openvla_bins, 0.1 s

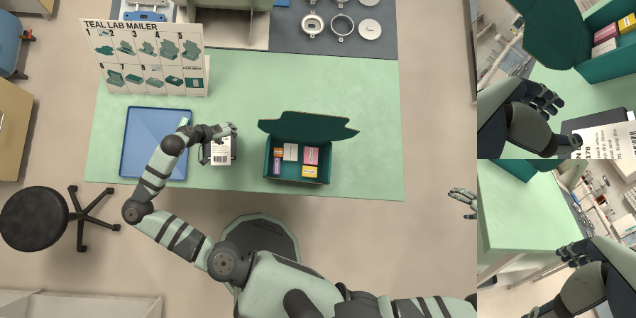R 781 164 968, -11 3 99, -55 -84 -3, 81, tips 12 -10 103, 18 88 105, 3 90 106, -11 90 102. L -39 -76 1006, 20 20 96, -84 53 6, 39, tips 13 -13 104, 18 -65 105, 3 -65 105, -11 -66 102. Base. Camera 1964, 1 -18 -98

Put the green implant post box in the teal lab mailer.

128 128 128 128 128 128 255 128 128 128 128 128 128 128 128 128 128 128 128 109 119 132 126 119 107 124 128 128 128 128 128 128 128 128 128 128 128 128 128 128 128
